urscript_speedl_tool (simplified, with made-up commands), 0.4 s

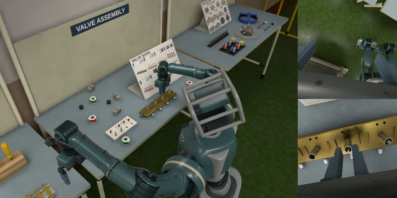R 90 1139 1365, 0 100 -1, 67 0 74, 19. L -267 850 570, 0 100 0, 48 0 88, 110. Base. Camera 2039, 0 66 75, 100 0 0

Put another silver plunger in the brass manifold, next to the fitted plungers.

right: speedl(in_tool([-0.002, -0.205, -0.026, 0.00, 0.00, 0.00]), a=5)
right: rq_move(206)
left: speedl(in_tool([0.000, 0.000, 0.000, 0.00, 0.00, 0.00]), a=5)
left: rq_move(0)
set_base([0.000, 0.000, 0.000])
